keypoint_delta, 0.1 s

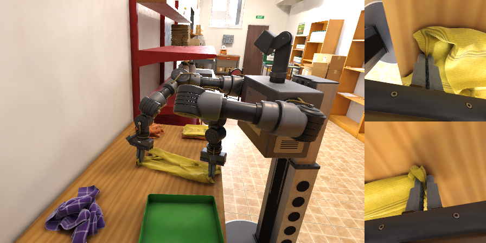R -191 587 966, -11 99 -6, -91 -8 40, 7. L 163 593 865, 0 100 0, -92 0 40, 2. Base. Camera 1414, 2 36 93, 100 -4 0

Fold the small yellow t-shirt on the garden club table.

R499501467498500498488497493 L506501517504499496498499505
